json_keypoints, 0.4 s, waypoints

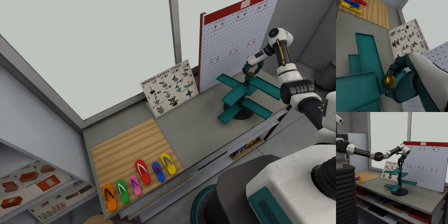R 594 -366 333, 0 0 -100, 35 94 0, 26, tips 15 26 124, 23 66 125, 6 66 125, -10 40 63, -21 39 56. Base. Camera 9 286 1025, 60 -11 -79, -33 -93 -12
{"arm": {"points": [593.7, -365.9, 453.3, 585.8, -387.1, 333.3, 601.6, -344.3, 333.4], "thumb": [14.5, 25.6, 123.9], "index": [23.5, 66.3, 125.3], "middle": [6.2, 66.1, 124.7], "ring": [-9.8, 39.9, 62.8], "little": [-20.9, 39.5, 56.5]}, "base": [0.0, 0.0, 0.000]}

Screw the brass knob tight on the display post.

{"arm": {"points": [593.5, -365.5, 453.2, 582.3, -375.8, 333.3, 604.0, -354.6, 333.2], "thumb": [16.5, 42.4, 120.0], "index": [22.5, 56.4, 122.4], "middle": [6.3, 57.2, 121.9], "ring": [-9.8, 39.9, 58.8], "little": [-20.7, 39.5, 53.7]}}
